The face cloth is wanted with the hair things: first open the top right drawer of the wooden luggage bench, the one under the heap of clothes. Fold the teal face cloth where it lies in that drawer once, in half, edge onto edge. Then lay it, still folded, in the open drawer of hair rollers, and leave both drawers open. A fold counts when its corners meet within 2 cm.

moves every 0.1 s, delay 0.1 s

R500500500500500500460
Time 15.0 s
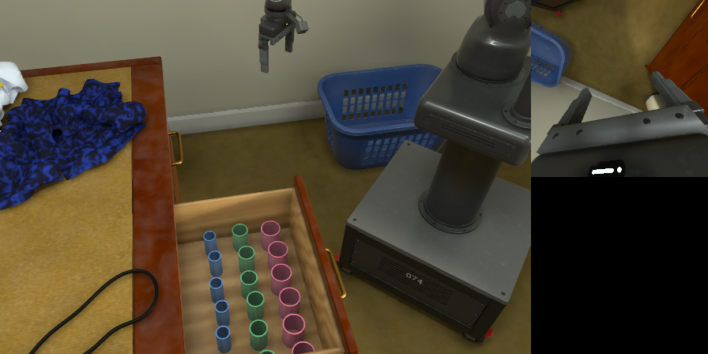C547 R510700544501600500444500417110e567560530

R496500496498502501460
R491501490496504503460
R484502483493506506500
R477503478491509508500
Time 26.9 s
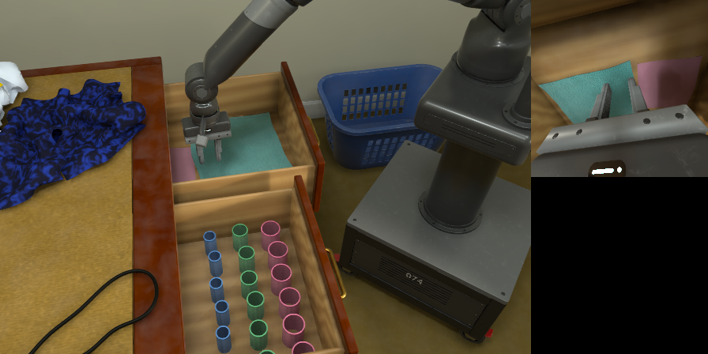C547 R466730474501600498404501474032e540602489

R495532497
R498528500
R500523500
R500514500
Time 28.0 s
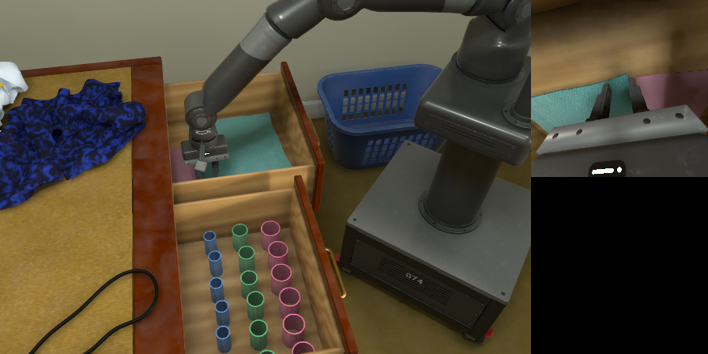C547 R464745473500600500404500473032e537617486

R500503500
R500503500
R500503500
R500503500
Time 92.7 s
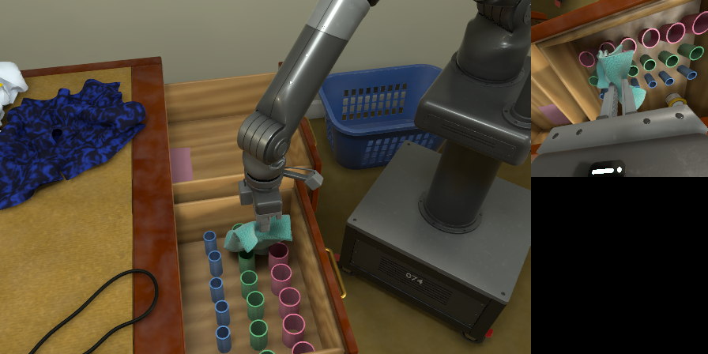C547 R501701401500600499518499402010e558585462

R497476529e504478521
R497476526e505480519
R498476522e506482516
R498476515e506484513
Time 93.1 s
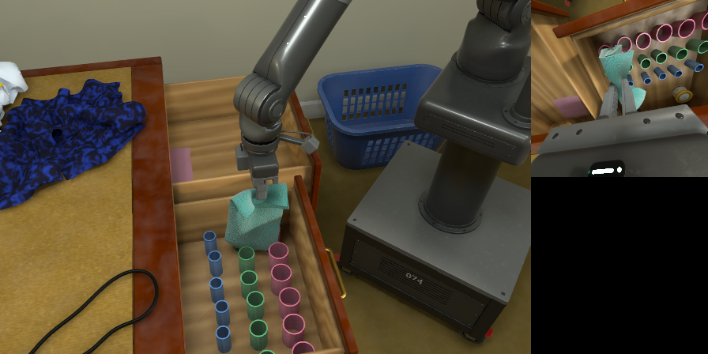C547 R500691413500600499518499402010e560575472

R498477510e506487510
R499478507e506489507
R500481506e506490506
R499488503e503494504
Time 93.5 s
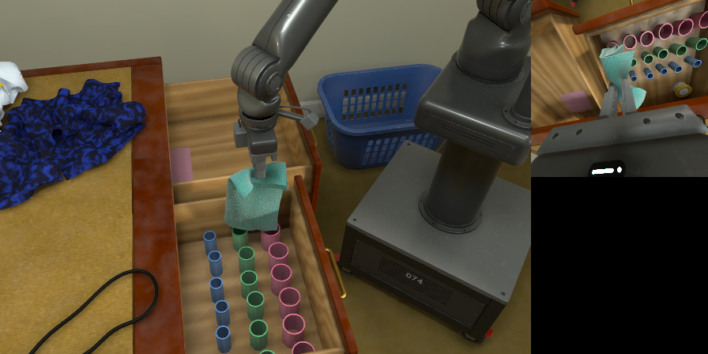C547 R499680418500600499519499402010e563569476

Re501499501
R500500500
hold
hold
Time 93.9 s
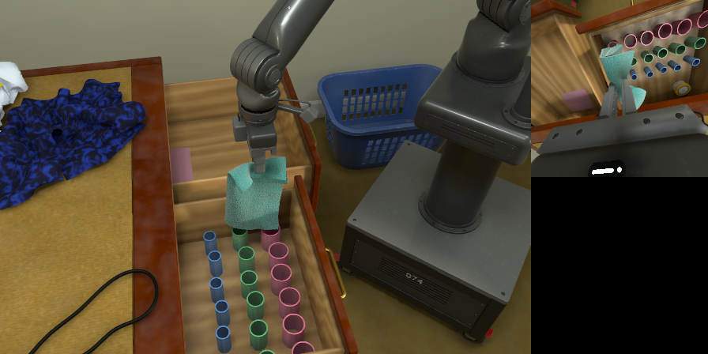C547 R499678419500600500518499402010e564568477

hold
hold
hold
hold
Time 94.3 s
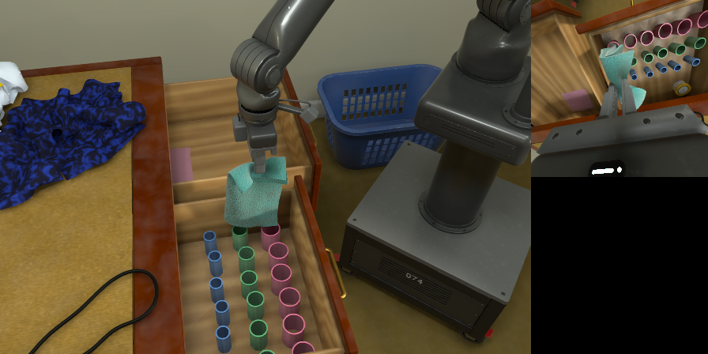C547 R499678419500600500518500402010e564568477

hold
hold
hold
hold
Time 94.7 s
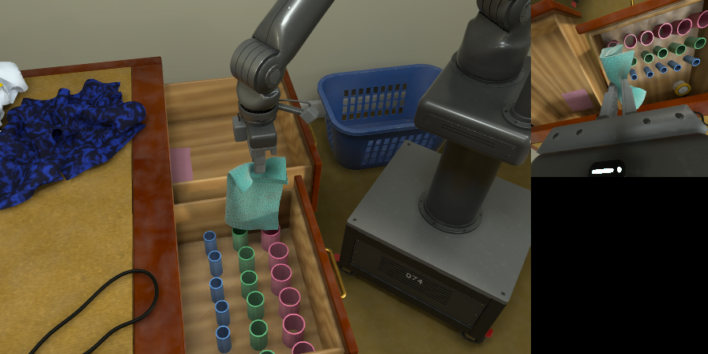C547 R499678419500600500518500402010e564568477

hold
hold
hold
hold
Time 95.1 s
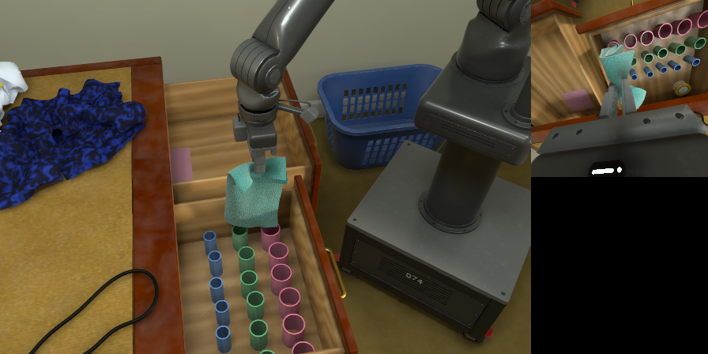C547 R499678419500600500518500402010e564568477

hold
hold
hold
hold
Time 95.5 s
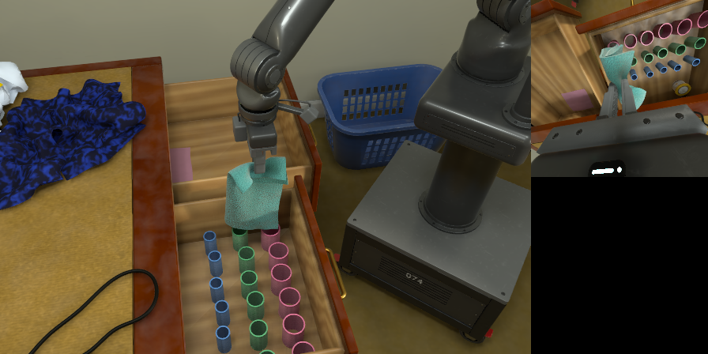C547 R499678419500600500518500402010e564568477

hold
hold
hold
hold
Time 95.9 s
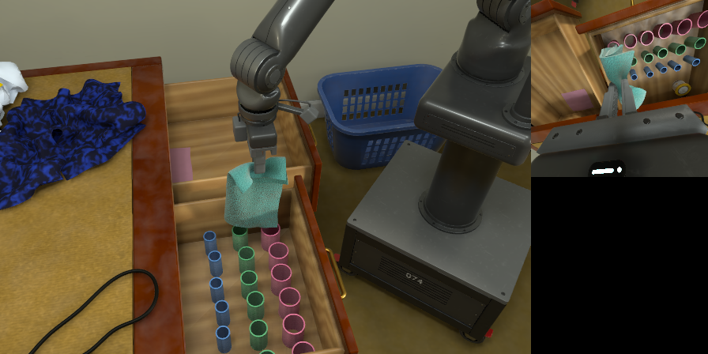C547 R499678419500600500518500402010e564568477

hold
hold
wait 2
R499501502501495501500
R498503504501489501500
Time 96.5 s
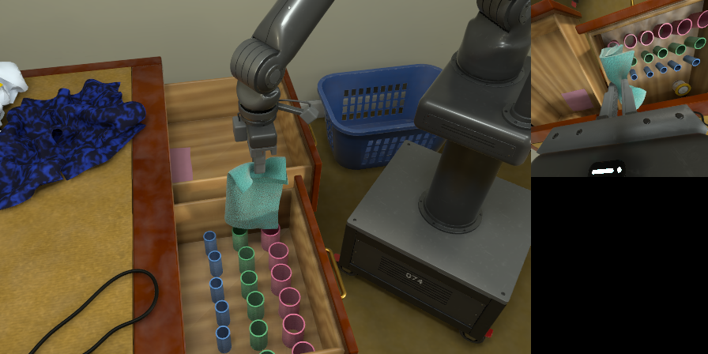C547 R499678419500600500518500402010e564568477

R498505506500485500500
R498506506500484500500
R498508504500489500500
R499511502500495500500
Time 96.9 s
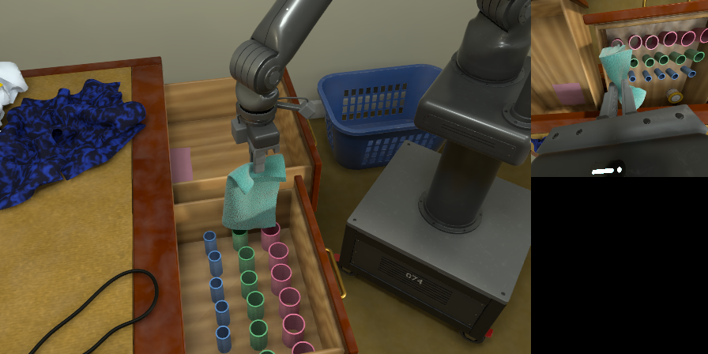C547 R498680421500600500537500407010e562569479

R500514499
R501515495
R502517489500502500500
R502518484500503500500
